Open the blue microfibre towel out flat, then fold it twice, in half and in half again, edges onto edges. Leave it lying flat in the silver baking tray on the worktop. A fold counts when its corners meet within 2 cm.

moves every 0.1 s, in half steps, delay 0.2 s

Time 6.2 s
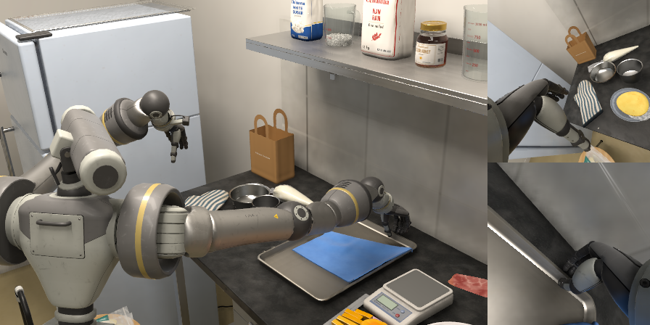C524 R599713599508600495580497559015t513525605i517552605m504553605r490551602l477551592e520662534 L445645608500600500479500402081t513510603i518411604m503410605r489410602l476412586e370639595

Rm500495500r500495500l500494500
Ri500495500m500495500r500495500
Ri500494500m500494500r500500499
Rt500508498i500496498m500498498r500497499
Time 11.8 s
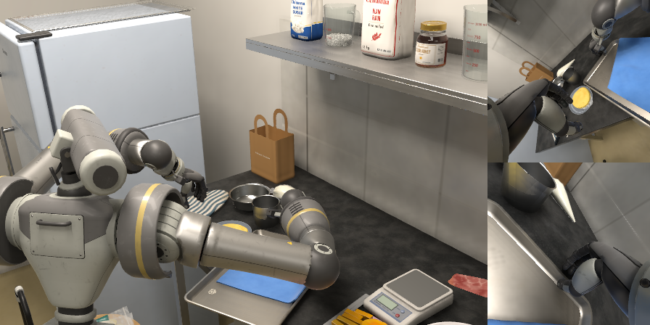C524 R535712592509600500542497591018t513523604i518554605m504554605r490552602l477551592e530666492 L456668576496600508431503428036t512485604i517436605m504436605r490436602l477434591e372632594

R500496500t500499500i500501500m500502500r500502500l500504500 L501502497
R499476496500498500500r500502500 L512510490
R496456489500496500500 L523522480
R492450467500496500500t500498500i500503500m500502500r500503500l500503500 L533530471
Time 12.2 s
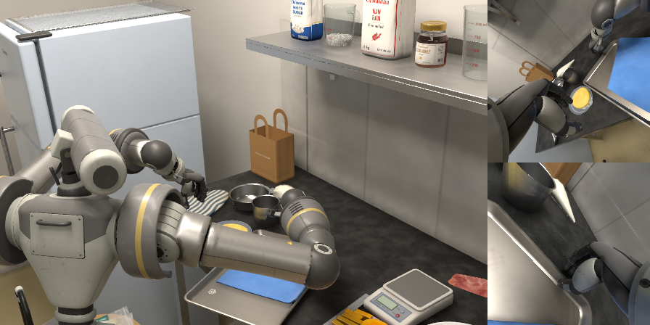C524 R535711592509600500542497591018t513524604i517555605m504555605r490555602l477556592e530666492 L457668576496600508431503428036t512485604i517436605m504436605r490436602l477434591e372632594

R484456444500496500500i500502500r500502500l500502500 L539536464
R479466427500494500500t500496500i500504500m500503500r500504500l500504500 L544540459e558512484
R473476416498494501500t500499500i500501500m500501500r500501500l500501500e492308463 L545542458
R472486410498494501500t500496500i500504500m500504500r500504500l500504500e475338462 L545544458
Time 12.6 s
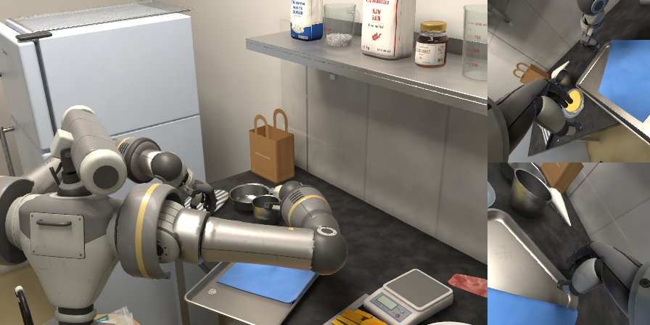C524 R532701581509600500538496592023t513521604i518557605m504557605r490558602l476560592e533641483 L465676568496600508431503428036t512485604i517436605m504436605r490436602l477434591e383635592

R475490407t500499500i500501500m500501500r500501500l500501500e465376457 L546546460500498500500
R477494407499496503500t500495500i500504500m500504500r500504500l500504500e462404453 L546546460
R475496409498494501500t500499500i500501500m500501500r500501500l500501500e461426449 L543548463
R473498410t500496500i500504500m500504500r500504500l501504500 L539552464e543554472
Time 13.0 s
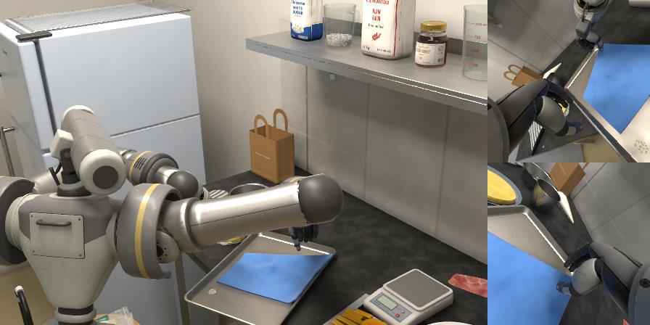C524 R527698564509600500536497593028t513519604i518560605m504560605r490560602l476562592e529617477 L474685560495600508431502427036t512485604i517436605m504436605r490436602l477434591e393638588

R473504410498496501500 L535558470e535582472
R475518420498494501500i500502500l500502500 L527562479e521590474
R476530432500494500500 L519560488e511586475
R481538454500496500500 L512550492e502574479
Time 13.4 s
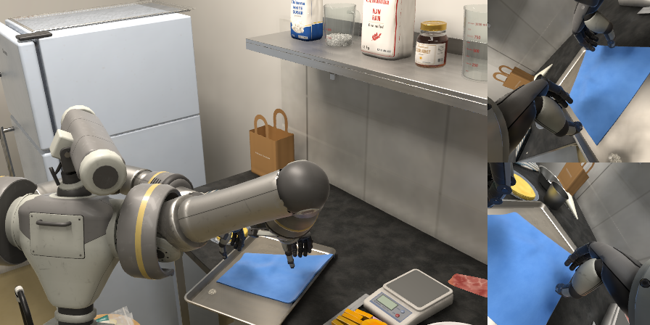C524 R521698545509600500532497595036t512515604i518564605m503564605r490564602l477566592e520605465 L482696554495600508431502427036t512485604i517436605m504436605r490436602l477434591e402649581

R486538471498496501500 L507540496e498558482
R491526486 L504522499e499532490
L502508499
hold
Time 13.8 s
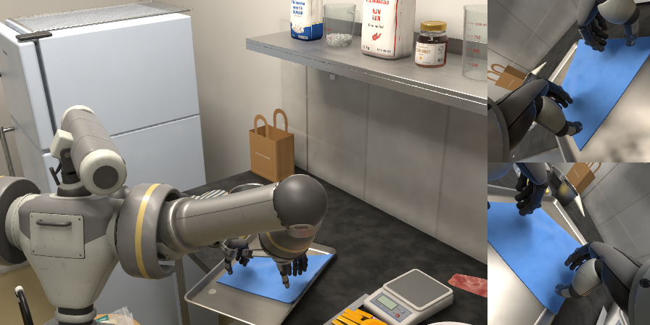C524 R517706536509600500529497596037t512515604i518564605m503564605r490565602l477566592e519608458 L484706552495600508431502427036t512485604i517436605m504436605r490436602l477434591e403665577

hold
R495516497500494500500 L492516502500506500500e485522500
R487532498500490500500 L485532505500510500500e471542501
R482538497500488500500 L479540507500512500500e465552501
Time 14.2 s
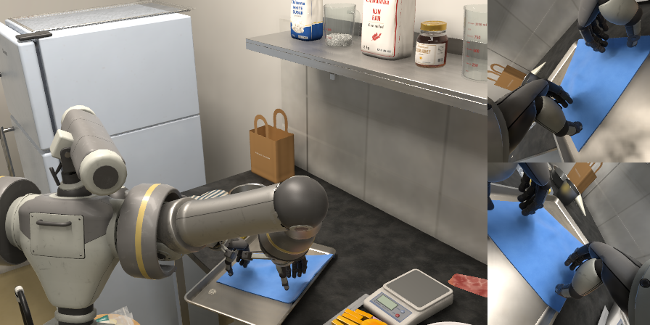C524 R516707536509600500527498596037t512515604i518564605m503564605r489565602l477566592e519610458 L484707552496600508430503428036t512485604i517436605m504436605r490436602l477434591e402668576

R482534497500488500500 L483534505500514500500e466548500
R489522497 L489522504e479530498
hold
hold
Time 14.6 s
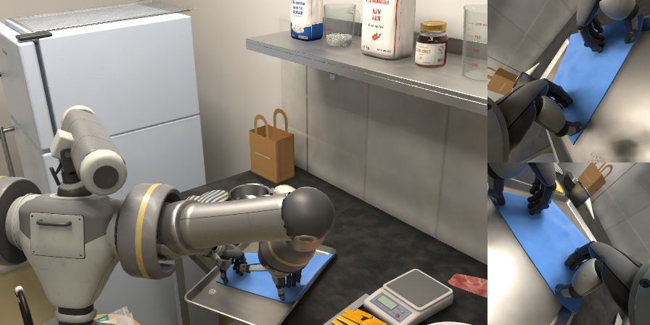C524 R513714536509600501520498598037t511515604i518564605m503564605r490565602l477566592e522615458 L480714553496600508425503434036t513485604i517436605m504436605r490436602l477434591e396677576

Rt502499500
Rt502501500i500498500m500498500r500498500 Lt500499500i500502500m500502500r500502500l500502500
R503504501t502505500i500497500r500495500l500496500 L501504502500500500500t500496500i500503500m500501500r500505500l500505500
R503504503t503515498i500492499m500496499r500494500l500494500 L501504504t501486497i500508498m500504499r500506500l500507500e496514495
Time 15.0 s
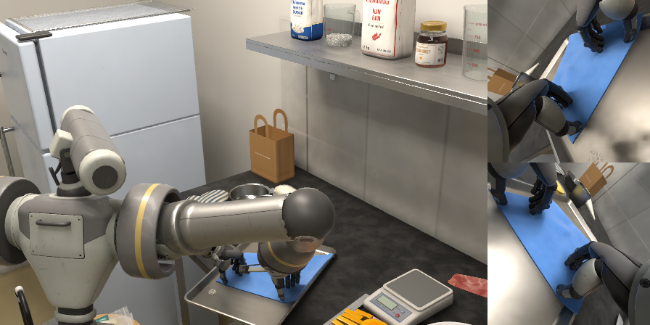C524 R513714535509600500520498598036t511515604i518564605m503564605r489565602l477566592e522615459 L480714553496600508425502434035t513484604i517436605m504436605r490436602l477434591e396677576

R504504505t503525493i500487497m500494498r500495500 L504504505t502476493i500513497m500506498r500505500
R504504505t504529490i500484496m500491498r500496500l500495500 L504504505t503472490i500516496m500509498r500504500l500504500
R504502505t503521491i499487496m500492498r500496500l500495500 L504502505t502480492i500512497m500508498r500504500l500504500
R503500503t502512496i499490498m500493499r500495500l500495500 L501500504i500509498m500507499r500505500l500505500
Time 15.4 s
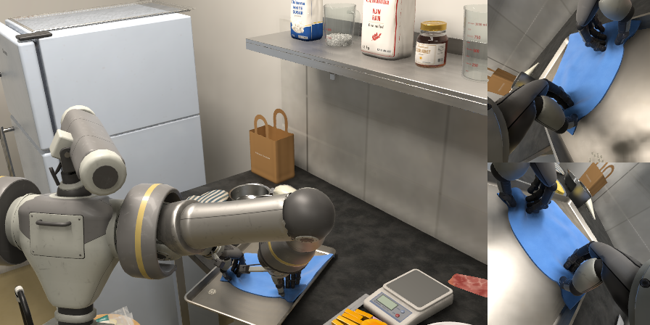C524 R513714536509600500520498598010t513533600i518554604m504558604r490558602l476560592e522616459 L481714554496600508425502434010t514467600i517447603m504442604r490442602l477441591e396679576

R503500503t501511495i499489497m500495499r500495500l501495500 L501500504t501489495i499511496m500505499r500505500l500505500
R504500505t502512494i500487496m500495499r500495500l501495500 L502502506t501488495i499512496m500505499r500505500l500504500
R504502505t502514493i500486495m500494499r500495500l500496500 L504502505t501487494i499513496m500505499r500504500l500504500
R503502503l500497500 L502500506t502486494m500505499
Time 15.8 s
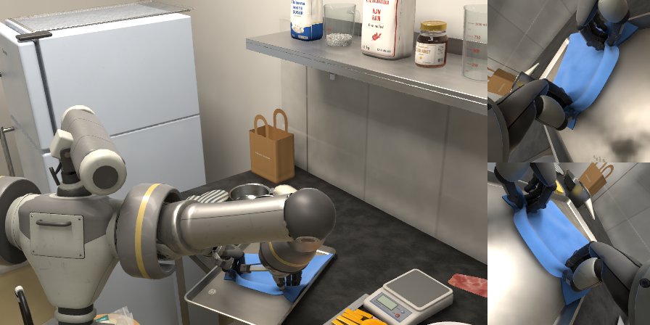C524 R514714537509600501520498598000t514540599i517552604m503551603r490552602l477553592e523616460 L481714554496600508425503434000t514461599i517448604m504448603r490448602l477447591e396679576

R503502503i499485495r500497500l500498500 L501502504t502486493i500515495m500506498r500502500l500503500
R503502503t502515493m501495499l500498500 L502502506t502485492m500507498r500502500
R504502505m501495498r500498500 L504502505t502484492i499516494r500502500l500502500
R503502503500500500500t502516492i499484494m500494498r500498500l500498500 Lr500502500
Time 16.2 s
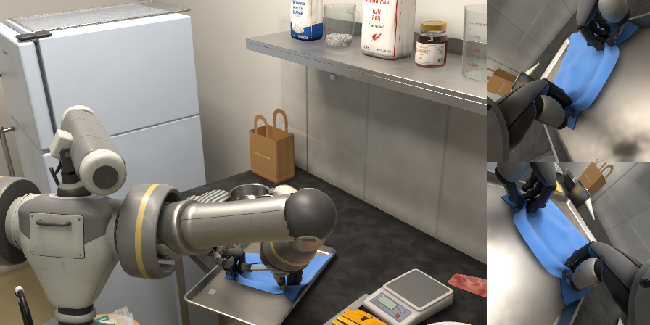C524 R514714538509600501520497598000t514540600i518552605m503549604r489548602l477550592e523616460 L481714555497600508425503434000t515461600i518449605m503449604r490451602l477450592e396678576

Ri499483494r500498500 Lm501506498r500502500l500502500
Rt502516491l500498500 L501502502t502483492i500517494m501507498
Rt502517491m501493497 Lt502483491
Ri499482493r500499500 Li500518493r500501500
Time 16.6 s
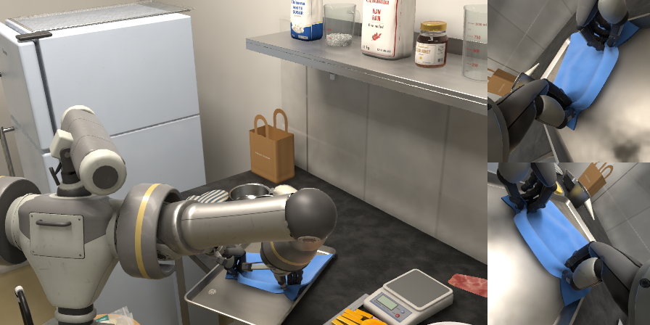C524 R515714538509600501520497598000t514540600i517552605m503549604r489546602l477548592e523616460 L482714556497600508425503434000t514461600i516448605m503450604r490454602l477452592e396678576

Rl500499500 Lt501482491m500508497r500502500l500501500
Rt502518490r500499500 Lt501482490i499518493
Rr500499500 Ll500502500
Lt501481490i498519493m501507497r500501500
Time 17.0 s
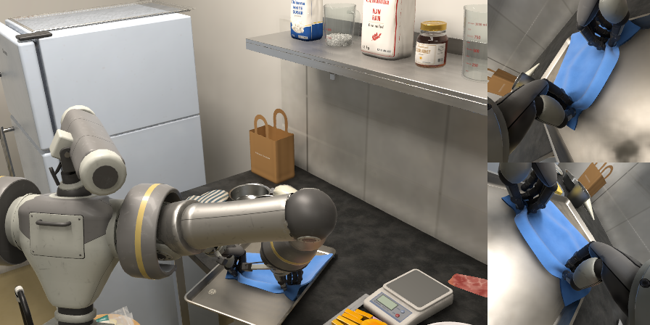C524 R515714538509600501520497598000t513540600i516552605m503549604r489545602l477547592e523616460 L482714556497600508425503434000t515461601i518449605m503452605r490455602l477453592e396678576

hold
Lr500501500
Li500520492m500507497r500501500l500501500
Lt502481489i500521492
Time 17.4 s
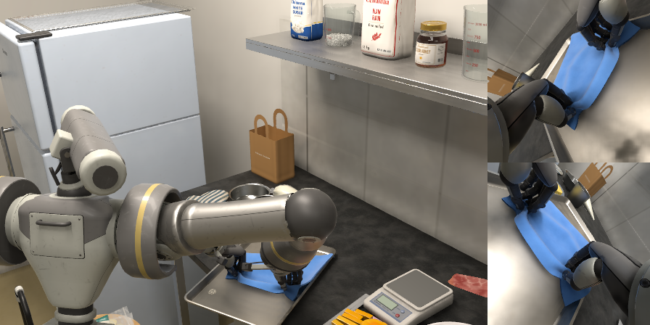C524 R515714538509600501520497598000t513540601i516552605m503549604r489545602l477546592e523616460 L482714556497600508425503434000t515460601i517448606m503453604r490456602l477455592e396678576

Lt501480489r500501500
Li493519492r500501500l500501500
Rm500493497 Lt499479489m501505498r500501500
Li491517493r500501500
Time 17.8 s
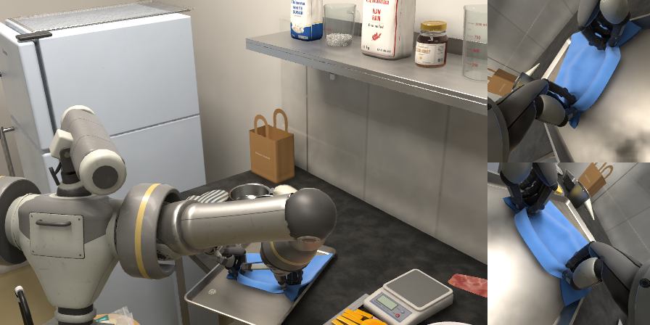C524 R515714538509600501520497598000t514540601i515552605m503549604r489545602l477546592e523616460 L482714556497600508425503434000t518461601i526451606m503456604r490457602l477456592e396678576

Ll500501500
Ri502481493r500499500 Lt500479488i492519492r500501500
Lt501479488i494521491m501506497r500501500l500501500
Rm501493497l500499500
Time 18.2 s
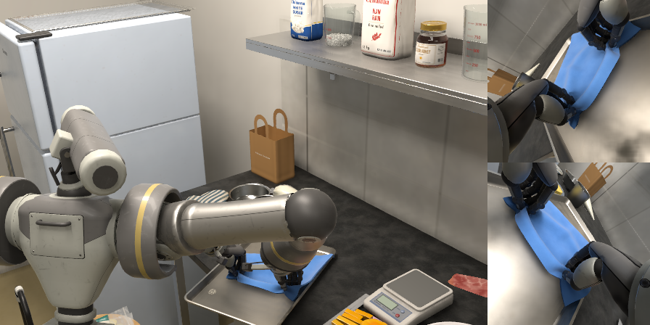C524 R515714538509600501520497598000t514540601i516552606m503548604r489545602l477546592e523616460 L482713556497600508425503434000t515459602i520449607m503456604r490458602l477457592e396678576

R500504500t501519490
hold
Rr500499500
Rt500520489i496481492l500499500
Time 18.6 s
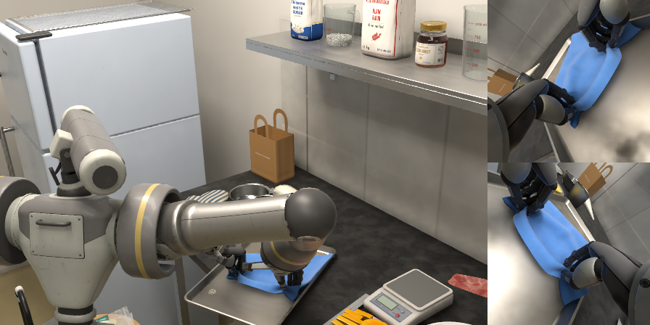C524 R515714538509600501520497598000t516540601i520551606m503546604r489544602l476545592e523616460 L482713556497600508425503434000t517460602i523449607m504456604r490459602l477457592e396678576

hold
hold
Rm501494498
hold
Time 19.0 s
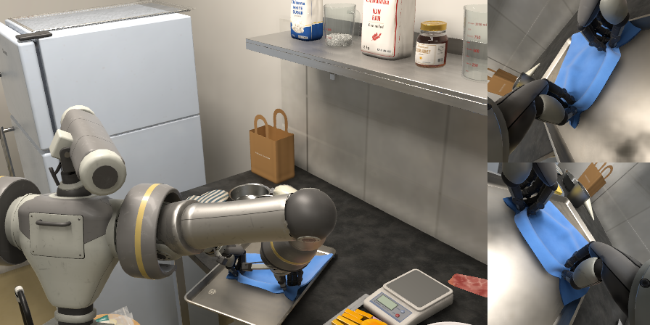C524 R515714538509600501520497598000t515540601i516552606m503546604r489543603l476545592e523616460 L482713556497600508425503434000t518460602i523449607m504456604r490459602l477457592e396678576

hold
hold
hold
hold
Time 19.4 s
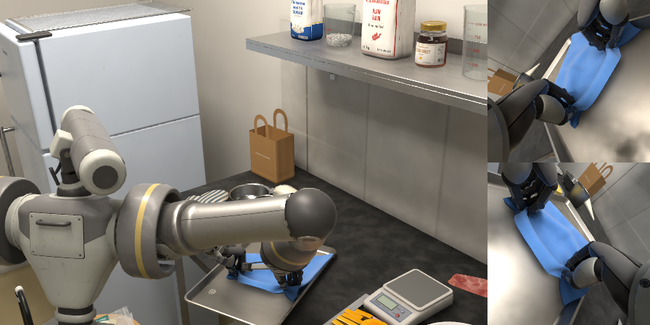C524 R515714538509600501520497598000t515540601i516552606m503546604r489543603l476545592e523616460 L482713556497600508425503434000t518460602i523449607m504456604r490459602l477457592e396678576

hold
hold
hold
R506482505 L504482505
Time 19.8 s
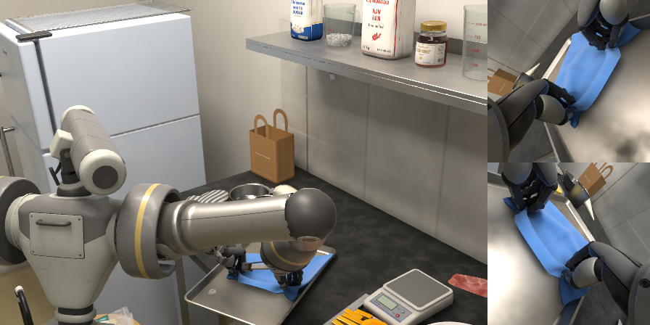C524 R515714538509600501520497598000t515540601i516552606m503546604r489543603l476545592e523616460 L482713556497600508425503434000t518460602i523449607m504456604r490459602l477457592e396678576

R510458512 L508458512
R512434519 L512432519e512460513
R514424523 L516422524e516432522
R520420529 L523416533501502497500e515410527
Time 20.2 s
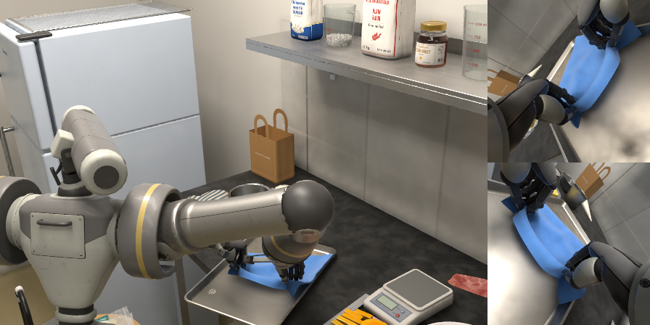C524 R516708540509600501520497598000t515540601i516552606m503546604r489543602l476545592e522613460 L483708558496600508425502434000t518460602i523449607m504456604r490459602l477457592e397676576

R529422537502502499500 L527418540505502494500e510396526
R533426544506502500500 L533420544507502489500e505400522
R538430547508504499500 L536424547512504486500e501406516
R542434552510504497500 L539428551514504483500e499430509
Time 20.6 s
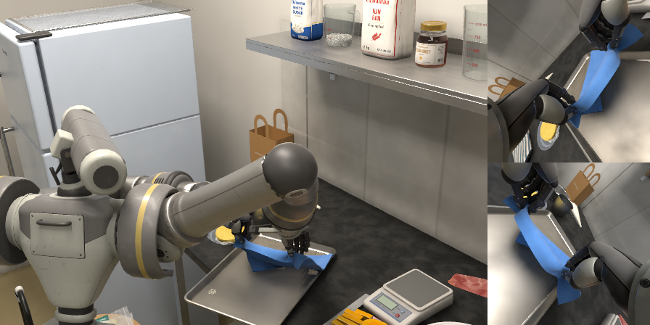C524 R522689548509600502521496598000t515540601i516552606m503546604r489543602l476545592e513593467 L489688566501599511424508435000t518460602i523449607m504456604r490459602l477457592e400653582

R545438555510504497500 L540432554515504481500e497452505
R548446558510504497500 L543440558515504481500e498450501
R551454561510506499500 L547448563515504481500e501458497
R555464567510506499500i501479492 L551458568515504481500e507478496
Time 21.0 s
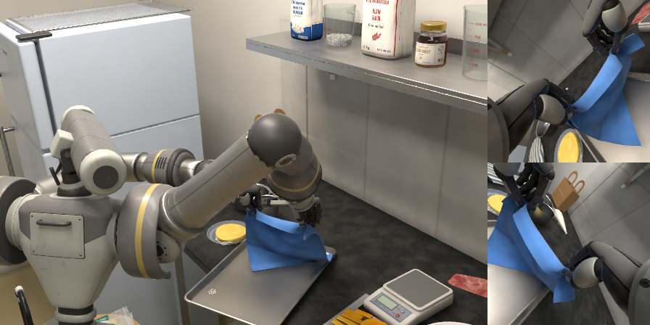C524 R530677558511599508523490597000t515540601i516552606m503546604r489543602l476545592e509585473 L497675576512597520424522439000t518459602i523449607m504456604r490459602l477457592e400643584

R555474568508504498500 L554468571515504481500
R553480569508504498500 L552478572515504481500l499501500
R550484566510504497500m500494497r500499500 L549484568515506481500
R542488554510506497500l501499500 L543490558515506483500r500501500
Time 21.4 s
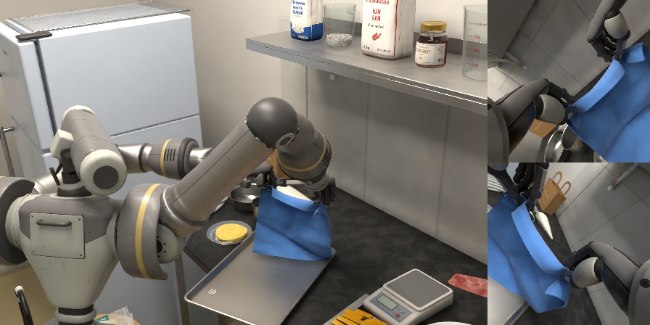C524 R542670572513598513526484595000t517540601i519552606m504545604r489543602l476545592e509582486 L509666591526592529427539444000t518459601i523449607m504456604r490459602l477457592e402637582

R535492543510506497500 L535494545514504483500
R521496525t499520488 L519498527509502489500
Le501498497
R500498500
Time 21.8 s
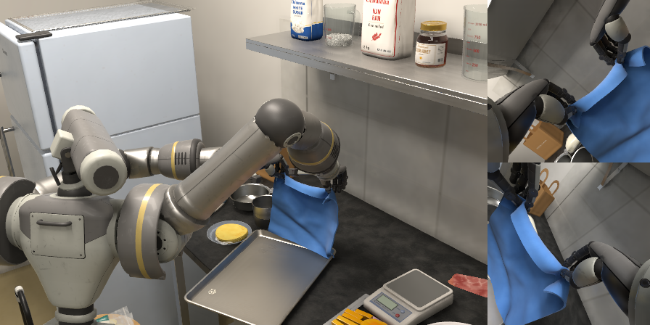C524 R550668583515597519529477593000t517540601i520552606m503544604r489542602l477544592e512585494 L518664603538585537430552451000t518459601i523449607m504456604r490460602l476458592e405641580

hold
hold
R501502502
hold
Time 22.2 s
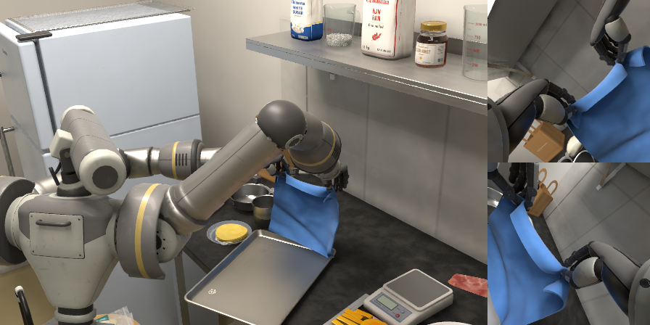C524 R551668583515597519529477593000t517540601i520552606m503544604r489542602l477544592e513586494 L518664603539584538431554452000t518459601i523449607m504456604r490460602l476458592e405640580

L500498500
hold
hold
hold
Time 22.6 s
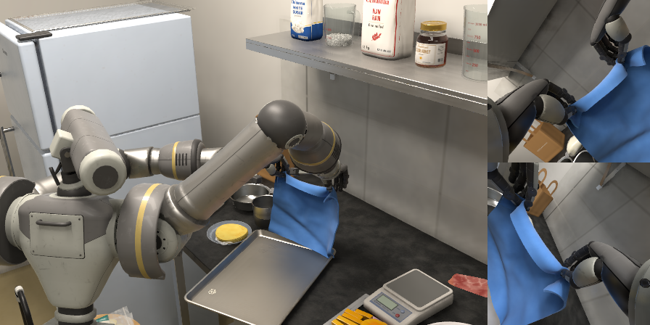C524 R551668584515597519529477593000t517540601i520552606m503544604r489542602l477544592e513586494 L518664603539584538431554452000t518459601i523449607m504456604r490460602l476458592e405641580

hold
hold
hold
hold
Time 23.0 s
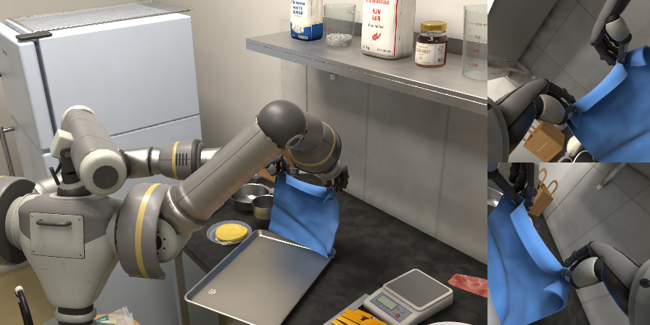C524 R551668584515597519529477593000t517540601i520552606m503544604r489542602l477544592e513586494 L518664603539584538431554452000t518459601i523449607m504456604r490460602l476458592e405641580

hold
hold
hold
hold
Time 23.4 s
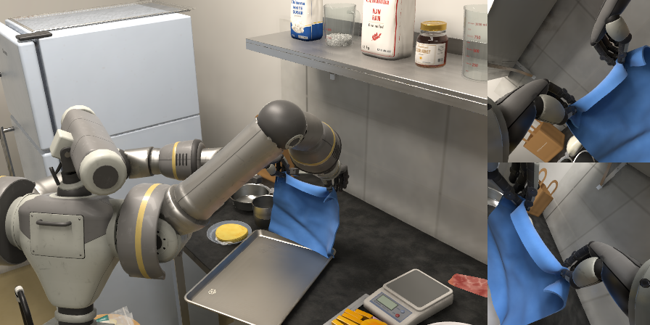C524 R551668584515597519529477593000t517540601i520552606m503544604r489542602l477544592e513586494 L518664603539584538431554452000t518459601i523449607m504456604r490460602l476458592e405641580

hold
hold
hold
hold
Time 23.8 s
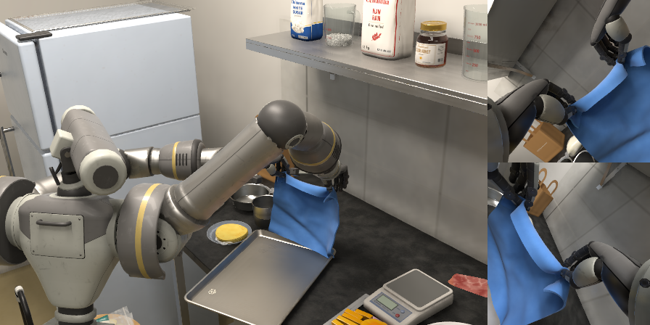C524 R551668584515597519529477593000t517540601i520552606m503544604r489542602l477544592e513586494 L518664603539584538431554452000t518459601i523449607m504456604r490460602l476458592e405641580

hold
hold
hold
hold
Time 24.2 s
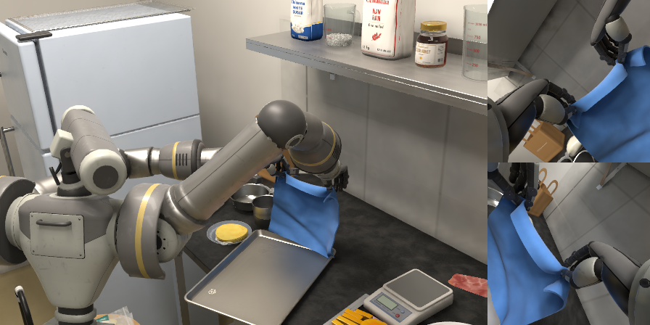C524 R551668584515597519529477593000t517540601i520552606m503544604r489542602l477544592e513586494 L518664603539584538431554452000t518459601i523449607m504456604r490460602l476458592e405641580

hold
hold
hold
hold
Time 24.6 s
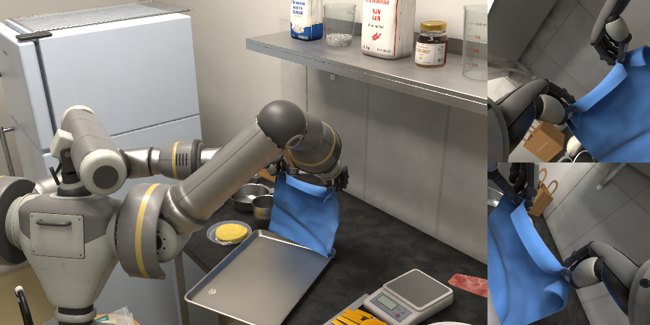C524 R551668584515597519529477593000t517540601i520552606m503544604r489542602l477544592e513586494 L518664603539584538431554452000t518459601i523449607m504456604r490460602l476458592e405641580

hold
hold
hold
hold
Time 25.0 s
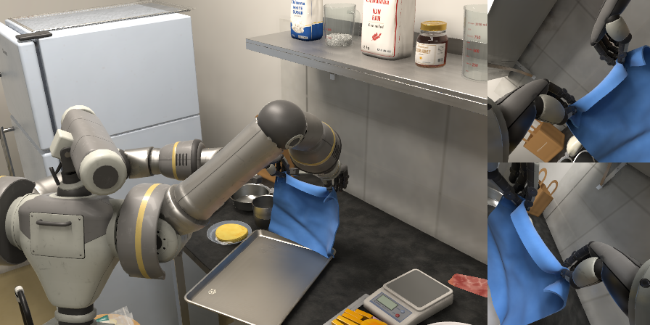C524 R551668584515597519529477593000t517540601i520552606m503544604r489542602l477544592e513586494 L518664603539584538431554452000t518459601i523449607m504456604r490460602l476458592e405641580

hold
hold
hold
hold
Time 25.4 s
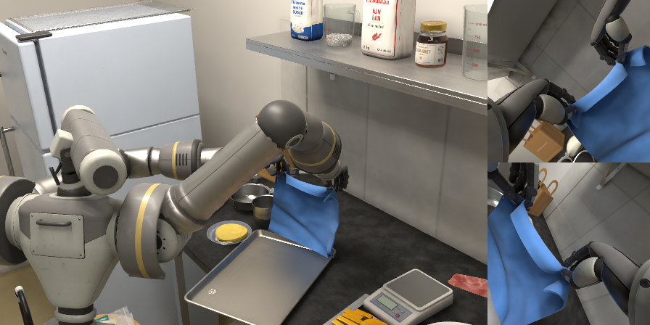C524 R551668584515597519529477593000t517540601i520552606m503544604r489542602l477544592e513586494 L518664603539584538431554452000t518459601i523449607m504456604r490460602l476458592e405641580

hold
hold
hold
hold
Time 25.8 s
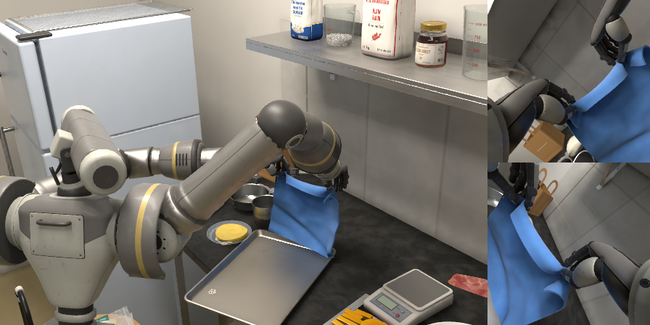C524 R551668584515597519529477593000t517540601i520552606m503544604r489542602l477544592e513586494 L518664603539584538431554452000t518459601i523449607m504456604r490460602l476458592e405641580

hold
hold
hold
hold
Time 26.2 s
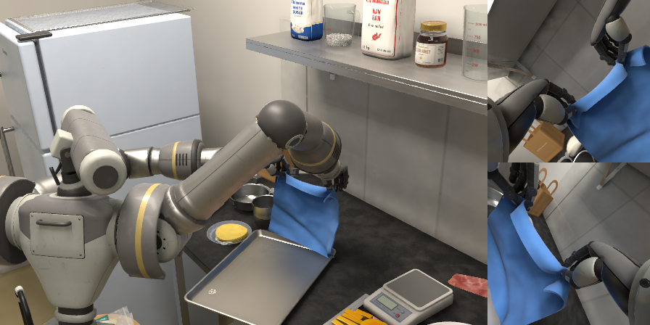C524 R551668584515597519529477593000t517540601i520552606m503544604r489542602l477544592e513586494 L518664603539584538431554452000t518459601i523449607m504456604r490460602l476458592e405641580

hold
hold
R470508486498498501500 L472520486495498504500
R442518470494496502500 L445538471489498512500
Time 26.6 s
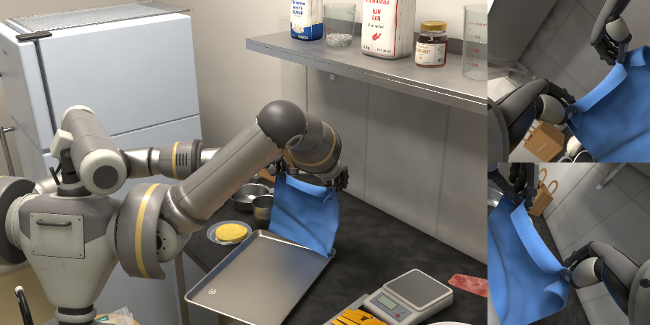C524 R551668584515597519529477593000t517540601i520552606m503544604r489542602l477544592e513586494 L518664603539584538431554452000t518459601i523449607m504456604r490460602l476458592e405641580

R430518453490494503500 L432538457483496520500
R436516443488494502500 L438530444481494525500e476486516
R448518435486494502500 L450524434478494530500
R455522432485492505500 L459522431476494531500
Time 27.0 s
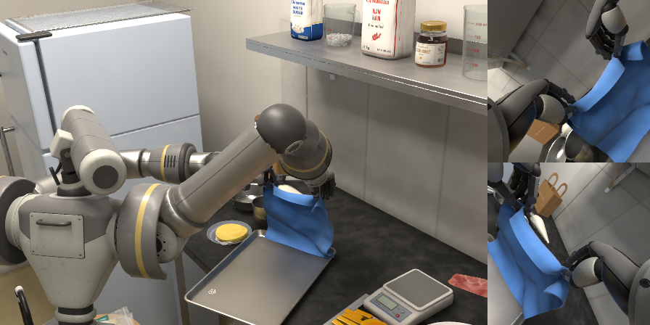C524 R539671576513598515527482595000t517540601i520552606m503544604r489542602l477544592e513586488 L507671596529591531427542446000t518459601i523449607m504456604r490460602l476458592e399642584

R459528431485492505500 L464526432476492531500
R461532437487494504500 L465532436477494528500
R477522459492496502500 L478520459486496517500
hold
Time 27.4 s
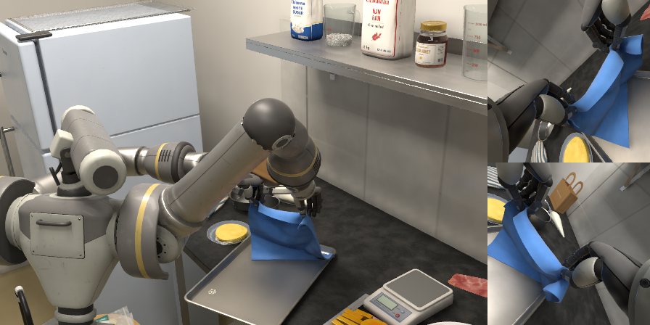C524 R528677560510599505522493597000t517540601i520552606m503544604r489542602l477544592e507581481 L496677580505599514424513437000t518459602i523449607m504456604r490460602l476458592e400640584

L500500500499500503500
R501500502498500501500
L500500500
hold
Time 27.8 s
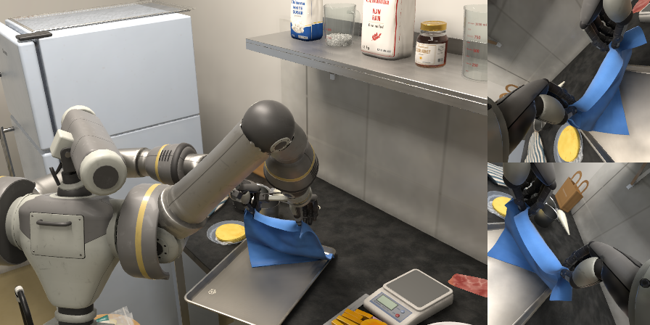C524 R527678558509599504521494598000t517540601i520552606m503544604r489542602l477544592e507581480 L495678578502599512424509436000t518459602i523449607m504456604r490460602l476458592e400640583

hold
R500500500
hold
hold
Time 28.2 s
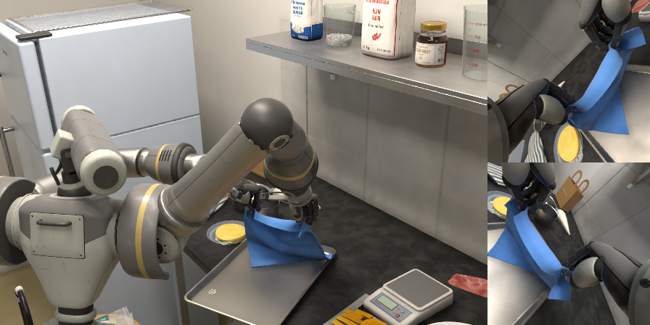C524 R527678559509600503521495598000t517540601i520552606m503544604r489542602l477544592e506580481 L495678578502599512424509436000t518459602i523449607m504456604r490460602l476458592e400640583

hold
hold
hold
hold
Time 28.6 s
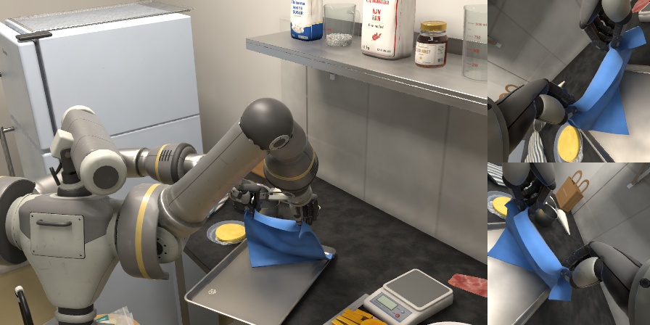C524 R527678558509600503521495598000t517540601i520552606m503544604r489542602l477544592e506580481 L495678578502599512424509436000t518459602i523449607m504456604r490460602l476458592e400640583

hold
hold
R510492512504502499500 L512486513508502491500e498490501
R523482526506502498500 L526470528513504481500e496486501
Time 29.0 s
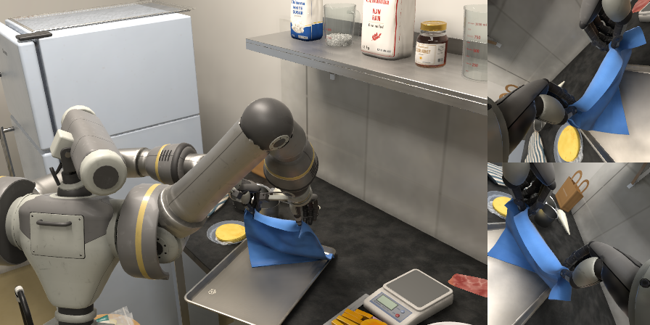C524 R527678558509600503521495598000t517540601i520552606m503544604r489542602l477544592e506580481 L495678578502599512424509436000t518459602i523449607m504456604r490460602l476458592e400640583

R532474536506502498500 L536462539516506478500
R536472541506502498500 L538460547516506478500
R540474546506502498500 L544462551518504477500
R542476547508504499500 L547464554518506477500
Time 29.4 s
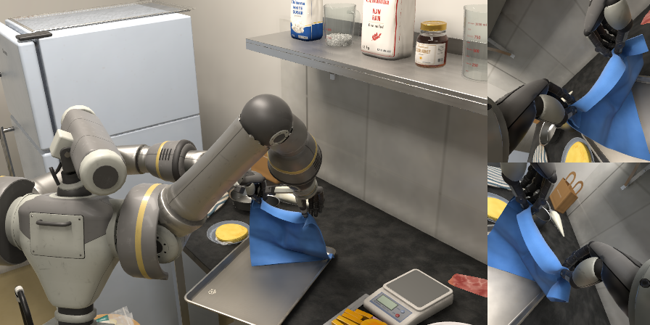C524 R533673565511599507522491597000t517540601i520552606m503544604r489542602l477544592e506579486 L502671586516596522424527441000t518459602i523449607m504456604r490460602l476458592e400638583

R545480549508504499500 L549474556518506477500
R545484549508502498500 L550482560516506476500e516508491
R544490547506502498500 L548492558516506476500
R539494544506502498500 L545492557518506477500
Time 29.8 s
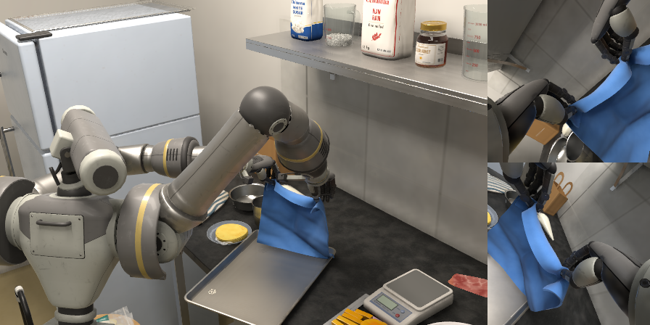C524 R542669574511599511524486596000t517540601i520552606m503544604r489542602l477544592e506578493 L512665596531590532427544447000t518459601i523449607m504456604r490460602l476458592e402639582

R535496537508502498500 L539496549518504477500
R529498531508502498500 L531496538516504478500
R517500515504502499500 L517500520510504486500
R506498506502502499500
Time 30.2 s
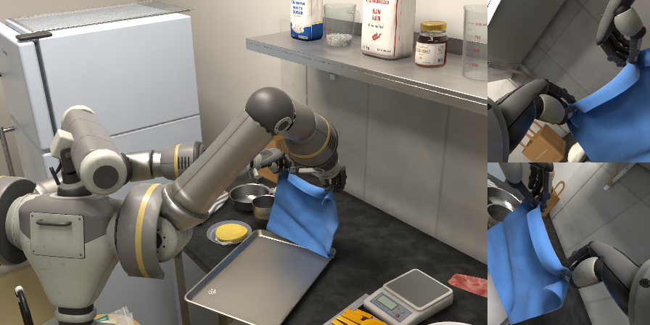C524 R550668584513598516525481595000t517540601i520552606m503544604r489542602l477544592e509582501 L522663609548578541435563457000t518458601i523449607m504456604r490460602l476458592e406644579

R500498500
hold
hold
L501500502
